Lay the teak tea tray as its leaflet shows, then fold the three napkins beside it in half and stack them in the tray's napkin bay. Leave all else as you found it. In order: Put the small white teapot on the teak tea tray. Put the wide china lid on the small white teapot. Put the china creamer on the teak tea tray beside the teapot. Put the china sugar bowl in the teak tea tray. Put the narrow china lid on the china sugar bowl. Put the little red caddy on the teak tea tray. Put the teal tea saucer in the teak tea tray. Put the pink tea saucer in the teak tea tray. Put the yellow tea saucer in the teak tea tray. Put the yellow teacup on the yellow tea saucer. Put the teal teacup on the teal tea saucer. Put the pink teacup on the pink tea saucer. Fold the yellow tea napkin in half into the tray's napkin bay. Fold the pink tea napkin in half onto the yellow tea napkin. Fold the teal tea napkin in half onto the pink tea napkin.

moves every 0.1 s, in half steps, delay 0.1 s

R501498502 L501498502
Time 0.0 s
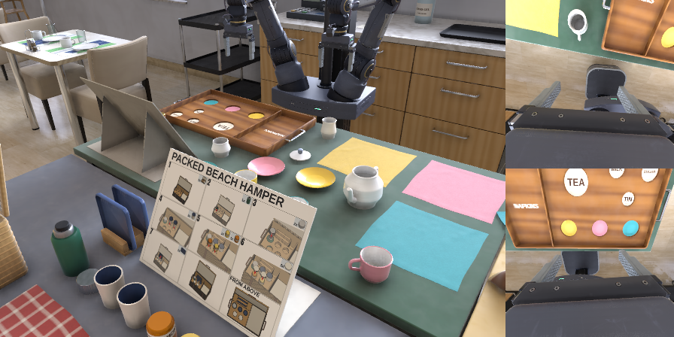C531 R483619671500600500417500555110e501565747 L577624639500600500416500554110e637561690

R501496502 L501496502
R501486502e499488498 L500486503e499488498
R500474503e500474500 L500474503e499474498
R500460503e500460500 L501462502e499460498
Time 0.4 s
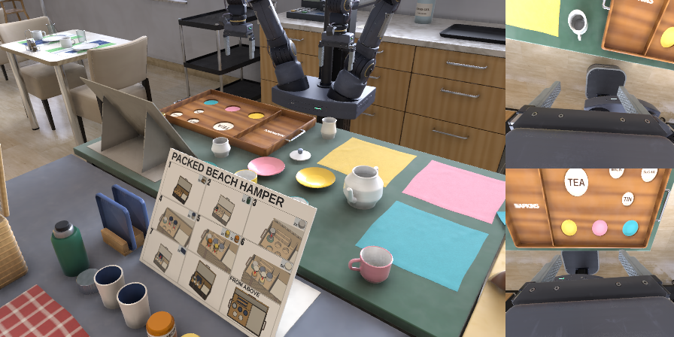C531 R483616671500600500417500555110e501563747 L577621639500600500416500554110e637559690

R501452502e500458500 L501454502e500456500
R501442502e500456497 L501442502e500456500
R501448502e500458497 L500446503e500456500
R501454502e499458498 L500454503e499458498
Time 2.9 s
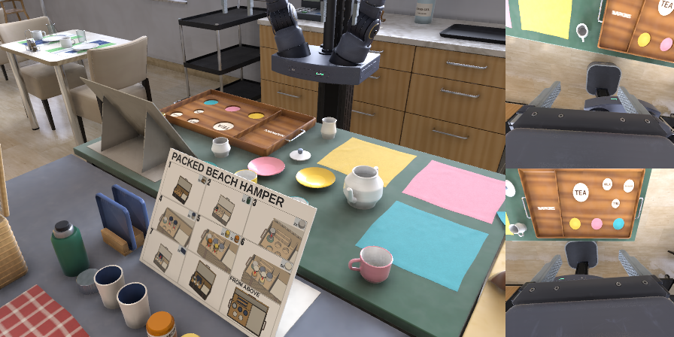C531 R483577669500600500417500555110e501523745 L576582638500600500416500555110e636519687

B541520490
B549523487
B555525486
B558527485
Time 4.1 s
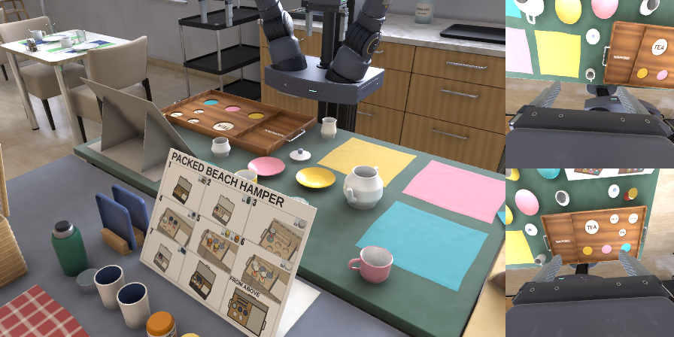C531 R467577626500600500422500562110e492523701 L557582586500600500421500562110e622519632

hold
hold
hold
hold
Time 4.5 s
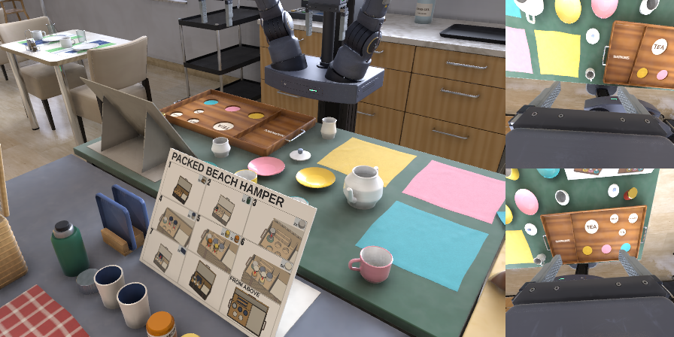C531 R467577626500600500422500562110e491523700 L557582586500600500421500562110e621519631

hold
R493506501498500501500
R483514498495500504500
R472524497494500505500
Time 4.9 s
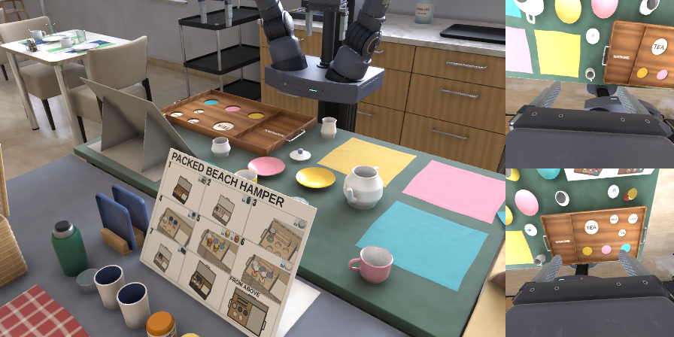C531 R465578626499600499422500562110e491523701 L557582587500600500421500562110e622519631

R465530495492500506500
R452540492489498509500
R446546490486498511500
R441548491485500510500
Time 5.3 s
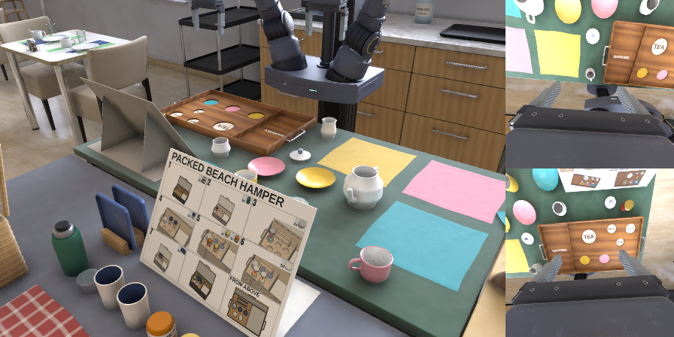C531 R454588623492599490421500562110e489524701 L557582587500600500421500562110e621519631

R441548491485500510500
R440548489486498511500
R442548488486498511500
R440550489486500511500
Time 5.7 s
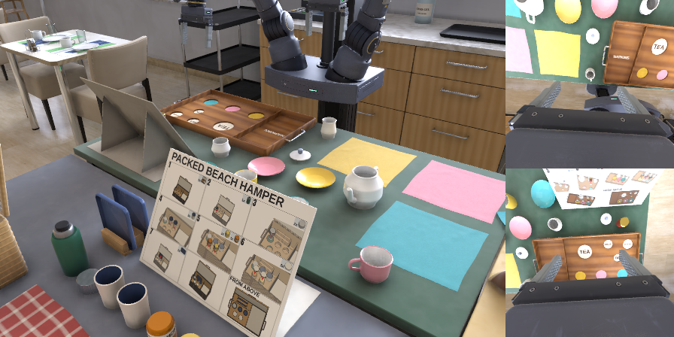C531 R442598621486597481421500561110e486526701 L557582587500600500421500562110e622519631

R443548490486500511500
R444546491486498511500
R441548491484498513500
R441550491486500511500
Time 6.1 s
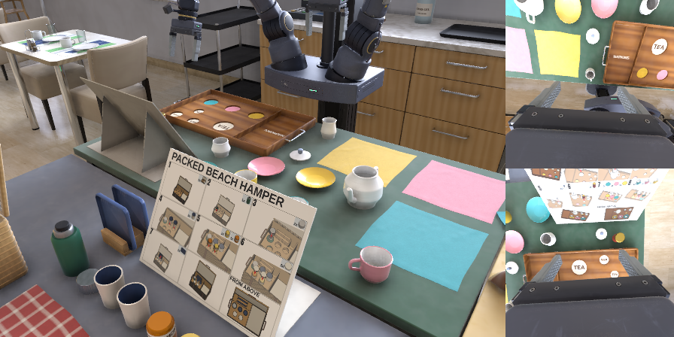C531 R429609619478593471420500560110e481529700 L557582587500600500421500562110e622519631

R443548490486500511500
R443546490485500510500
R441546491485498510500
R450540492488498510500
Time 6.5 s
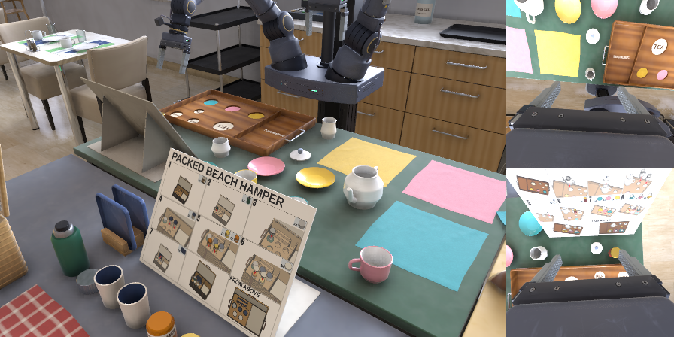C531 R417619616472588462420500560110e475533698 L557582587500600500421500562110e622519631

R458534493489500509500
R471522495491500508500
R479516496494500505500
R492506499
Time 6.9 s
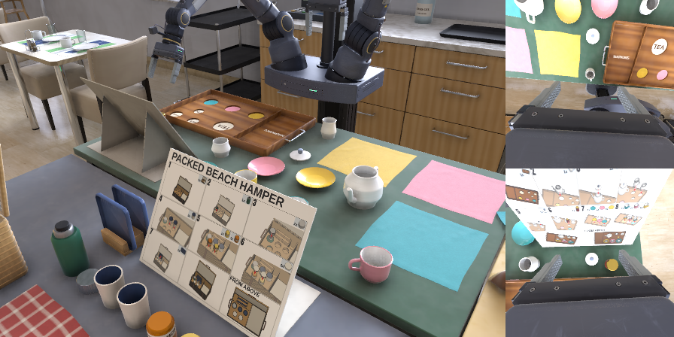C531 R411623615469585458420500560110e471537696 L557582587500600500421500562110e622519631

R497502500
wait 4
R504498502
R504496502
hold
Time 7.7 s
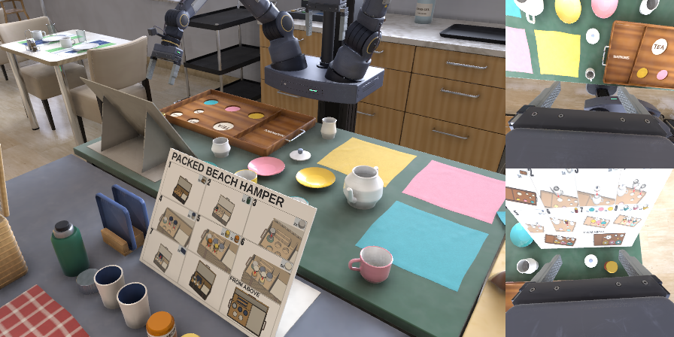C531 R411624615469585457420500560110e471537696 L557582587500600500421500562110e622519631

hold
hold
R503500513502500499500 L504504492500502500500
R503500526505498496500 L506512479500506500500
R501500543509496495500 L511520466500510500500
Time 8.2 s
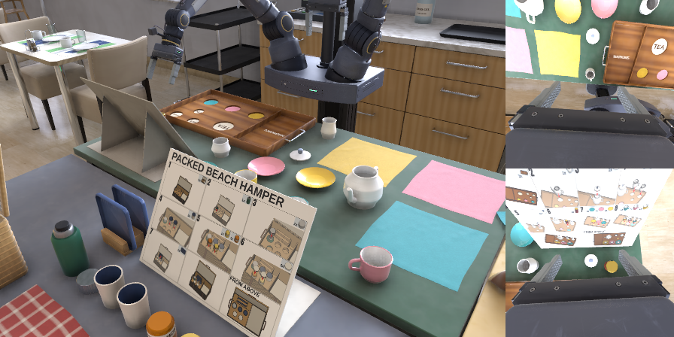C531 R411624617470586459419500559110e471537698 L558583584500600500423500563110e621519631

R503502554511496494500 L512524457500512500497
R504504572515496490500 L516532443500514500500
R503504583518496488500 L518538434500518500496
R502504586518494488500 L519540428498520501506
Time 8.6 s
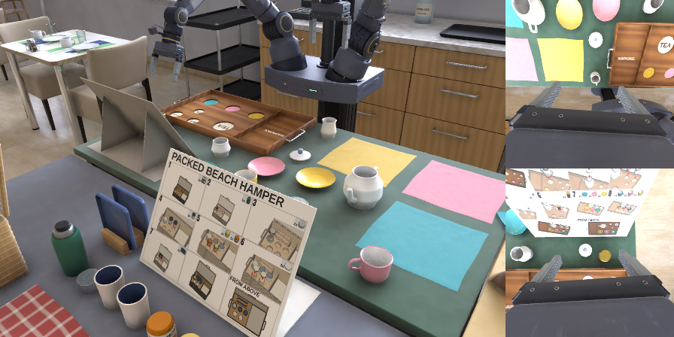C531 R412625629475590465418499557110e471535704 L560589575500600501428500570110e617520626

R505504589518494488500 L518540426498520501500
R505504589518494488500 L519540428498520501500
R503504590520496489500 L519540428497520500497
R503504590520494489500 L519540428497520500500
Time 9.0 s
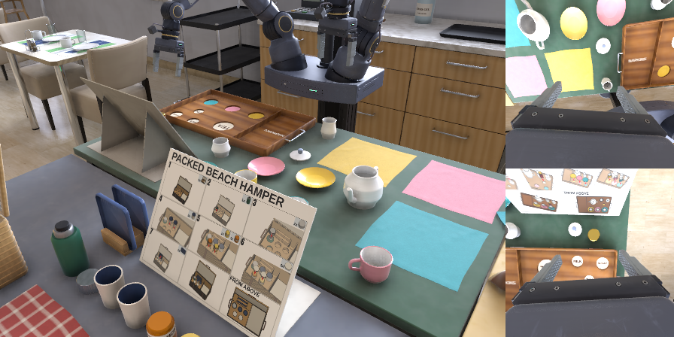C531 R412626646484596477416499554110e471534710 L563597560500600501439499579106e612522618

R503504590520494486500 L517540429500518500506
R503504590520494486500 L519542428500518500500
R504504584518496488500 L519540428498520501500
R503502577517496489500 L519540428498520501500
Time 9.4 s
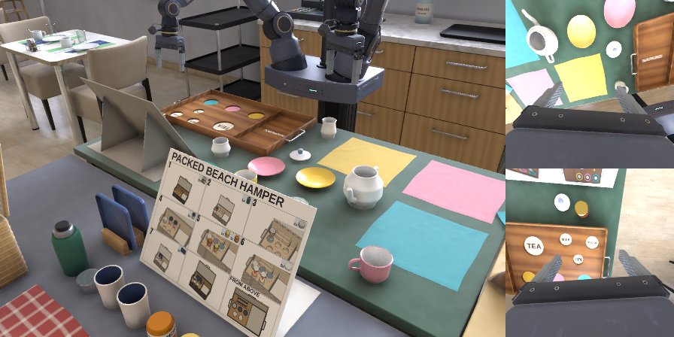C531 R412627666495599491413500550110e472533715 L567607543500600501452499588102e607528608

R503500567514496491500 L520540427498520501497
R502500550511496494500 L518540426497520500500
R502500534507498497500 L519540428499520498500
R502500519 L519542428500520500500
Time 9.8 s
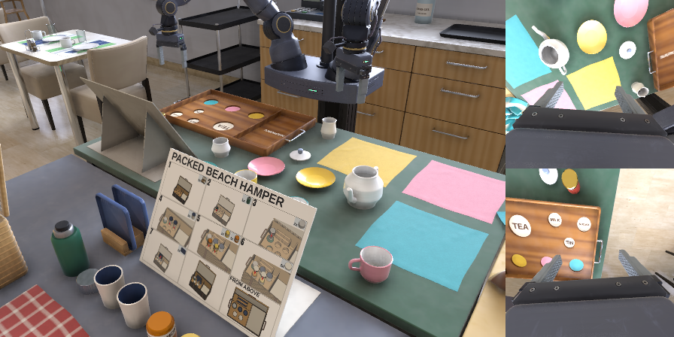C531 R413627677499600499412500548110e472533717 L571615528500600500466500594099e603537596

R503500507502500499500 L519542428498518501500
L518540426498518501500
L517540429497520500496
L516544433497520500500
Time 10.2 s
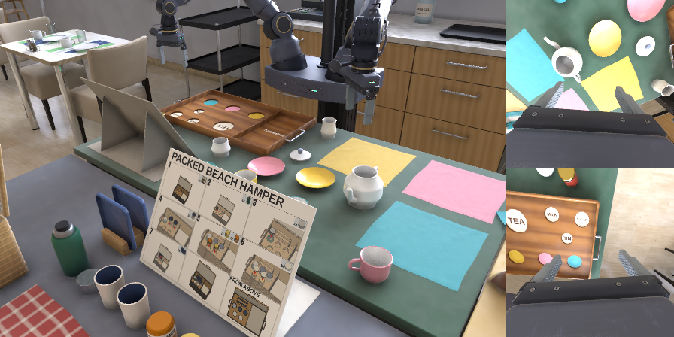C531 R413628678500600500412500548110e472533717 L574623514500600501477499597099e600550585

L515546439498518501500
L511556450500512500500
L505562462500506500500
L503562475
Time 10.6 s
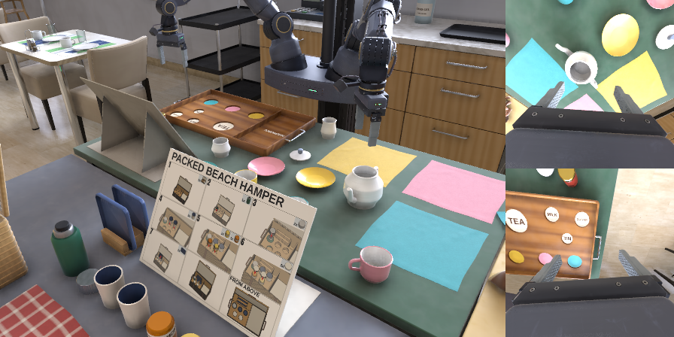C531 R413628678500600500412500548110e472533717 L576636501500600501489499599095e597566576

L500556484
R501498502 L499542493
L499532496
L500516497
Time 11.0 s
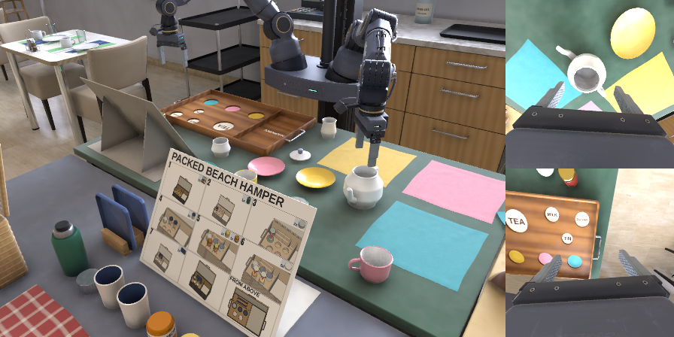C531 R413627678500600500412500548110e472533717 L576645499500600501489499599095e596574573

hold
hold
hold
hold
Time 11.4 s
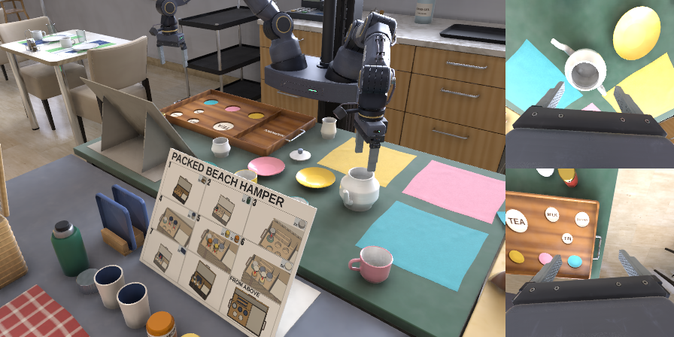C531 R413627678500600500412500548110e472533717 L576647498500600500489499599095e596575573

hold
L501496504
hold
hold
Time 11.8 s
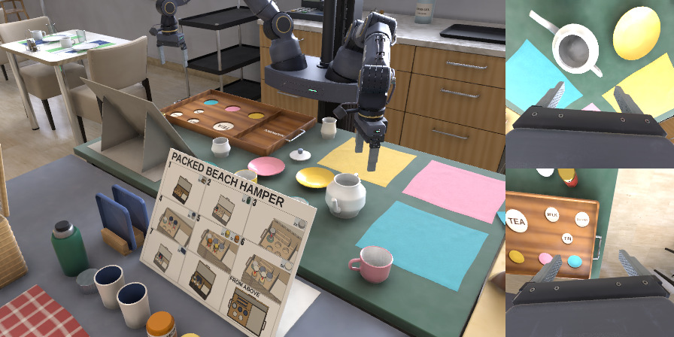C531 R413627678500600500412500548110e472533717 L576646498500600500489500599095e596574573

hold
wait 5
B501500500
B508498500
B522495500
